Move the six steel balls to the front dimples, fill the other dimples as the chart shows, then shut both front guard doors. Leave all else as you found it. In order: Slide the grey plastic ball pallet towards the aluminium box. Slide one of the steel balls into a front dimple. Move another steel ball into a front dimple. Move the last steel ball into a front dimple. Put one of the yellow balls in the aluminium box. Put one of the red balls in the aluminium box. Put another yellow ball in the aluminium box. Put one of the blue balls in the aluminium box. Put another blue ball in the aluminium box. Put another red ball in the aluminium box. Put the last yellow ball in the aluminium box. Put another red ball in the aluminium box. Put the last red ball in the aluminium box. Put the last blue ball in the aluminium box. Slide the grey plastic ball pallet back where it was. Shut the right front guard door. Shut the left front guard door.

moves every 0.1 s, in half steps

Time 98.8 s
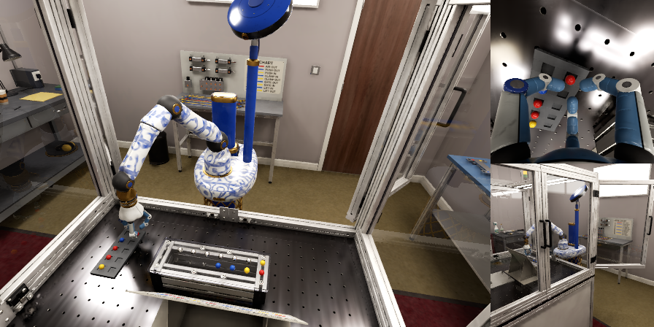C531 R395699433500600500595500470026t500479632i518510632m482511632e429584486

hold
hold
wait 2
R500508500
R499516498
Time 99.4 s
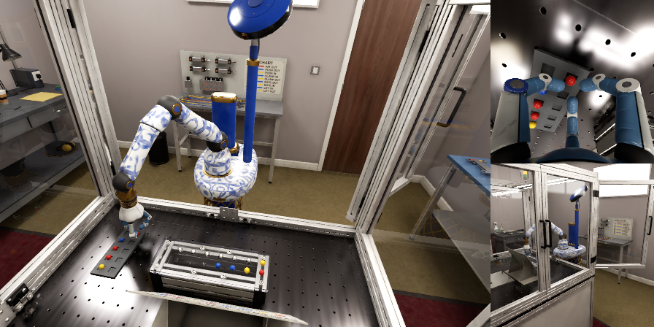C531 R395699433500600500595500470026t500479632i518510632m482511632e429584485

R497524500
R497526500
R500520500
R500512500
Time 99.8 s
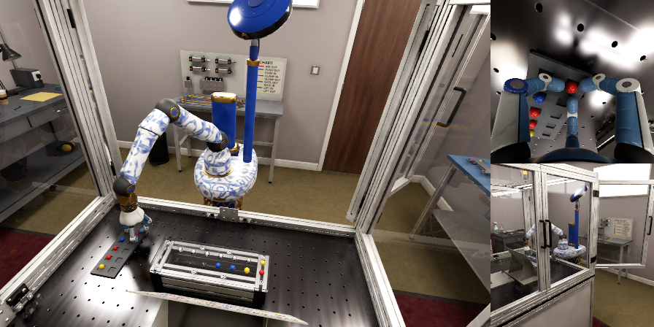C531 R395704433500600500595500470026t500479632i518510632m482511632e427587484

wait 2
R500500500i501500500
hold
Rt500503500i498499500m502499500
Rt500505500i496498500m504498500
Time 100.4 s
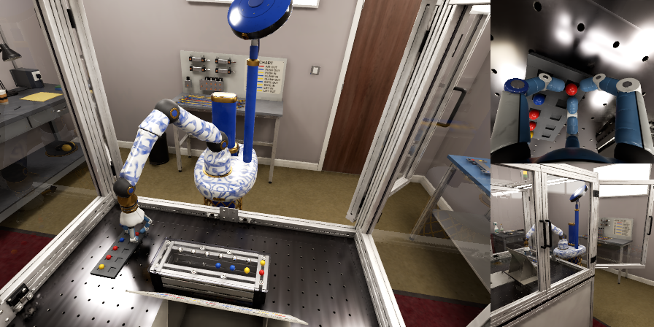C531 R395705433500600500595500470026t500479632i518510632m482511632e427587483

hold
Rt500504500i496498500m504498500
Rt500503500i496498500m504497500
Rt500503500i496498500
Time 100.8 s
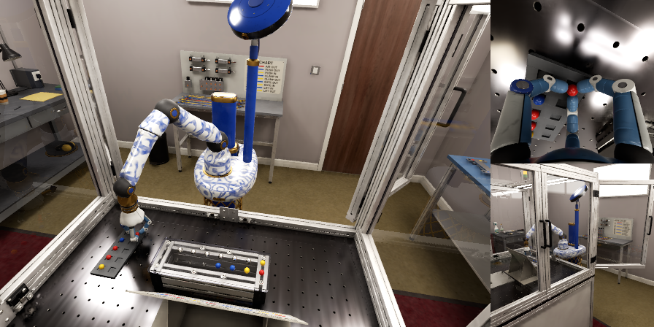C531 R395705433500600500595500470015t500484632i514508632m487508632e427587483

Rt500498500i501500500m504497500
Rt500501499i498499498m502499498
Rt500503498i495497497m504498497
Rt500504498
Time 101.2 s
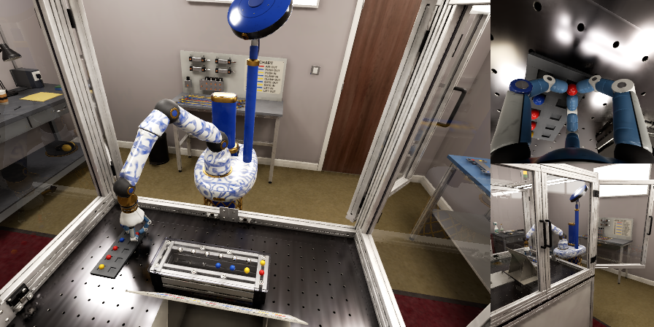C531 R395705433500600500595500470014t500484632i513508632m488507632e427587483

R500498500
R500490500
R500478500i496497497
R502458499
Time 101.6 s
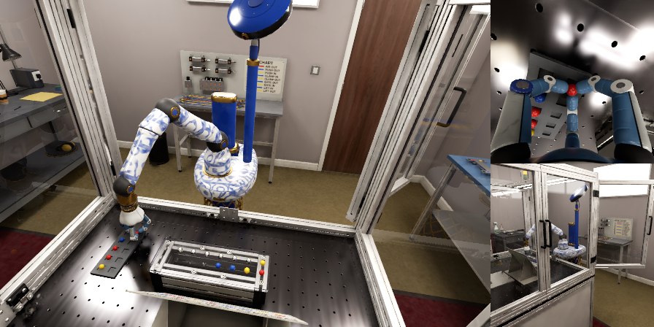C531 R395703433500600500595500470013t500484632i513507632m488507632e428586484

R506436498
R515416492
R528406483
R552414468t500504498i495497497m504497497
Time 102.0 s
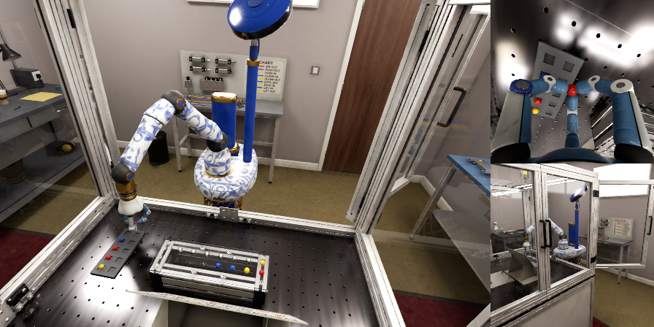C531 R398686431500600500595500470013t500484632i513507632m488507632e433579489

R575432453t500505497i495496496m505497496
R598456439
R612474431
R620488427
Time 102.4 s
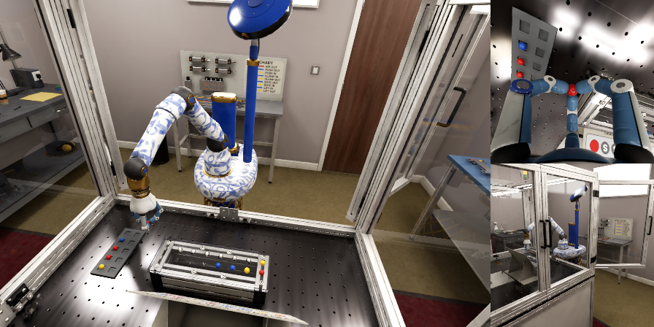C531 R417676419500600500595500470012t500485632i513507632m488507631e443576486

R621496426
R621500426
R618500426
R614500430
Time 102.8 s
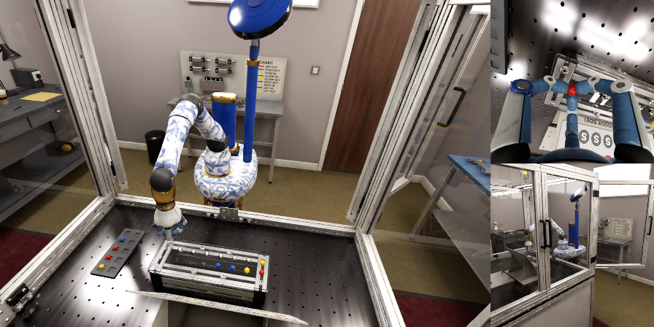C531 R443675403500600501595500470012t500485632i513507632m488507631e452580477

R609500434
R596502443
R584506448
R567516458
